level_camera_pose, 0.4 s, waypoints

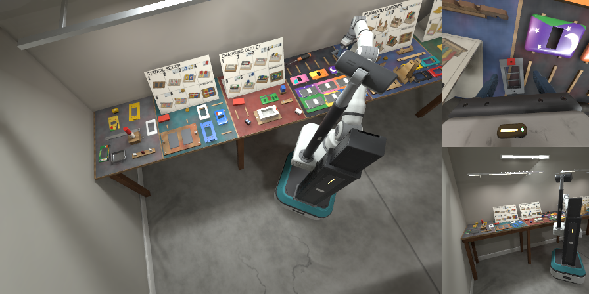R 769 1176 1276, 1 100 -1, -86 0 -51, 77. Base. Camera 1226, -8 90 43, 100 9 0
R692794569501600499414500449077 B500500500

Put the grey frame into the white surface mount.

R692797569501600500414501449077
